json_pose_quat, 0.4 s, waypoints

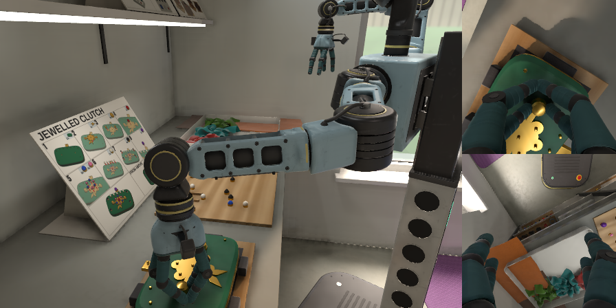R 365 -247 327, 0 0 -100, 0 100 0, 112, tips 19 -66 131, 19 66 131, -19 66 131, -19 -66 131. L 152 726 72, -15 9 -98, 52 85 -1, 0, tips 19 3 130, 19 -7 130, -19 -16 131, -19 16 131. Base. Camera -167 1001 476, 58 -73 -36, -78 -62 0
{"right": {"position": [0.365, -0.247, 0.327], "rotation": [0.001, 0.000, -1.000, 0.000], "gripper": 0.112, "thumb": [0.019, -0.066, 0.131], "index": [0.019, 0.066, 0.131], "middle": [-0.019, 0.066, 0.131], "ring": [-0.019, -0.066, 0.131]}, "left": {"position": [0.152, 0.726, 0.072], "rotation": [0.085, -0.272, -0.958, -0.021], "gripper": 0.000, "thumb": [0.019, 0.003, 0.130], "index": [0.019, -0.007, 0.130], "middle": [-0.019, -0.016, 0.131], "ring": [-0.019, 0.016, 0.131]}, "base": [0.000, 0.000, 0.000]}

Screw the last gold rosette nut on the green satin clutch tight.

{"right": {"rotation": [0.001, 0.000, -1.000, -0.001]}, "left": {"position": [0.156, 0.731, 0.072], "rotation": [0.079, -0.433, -0.897, -0.037], "thumb": [0.019, -0.011, 0.122], "index": [0.019, 0.016, 0.117], "middle": [-0.019, 0.009, 0.118], "ring": [-0.019, -0.009, 0.118]}}
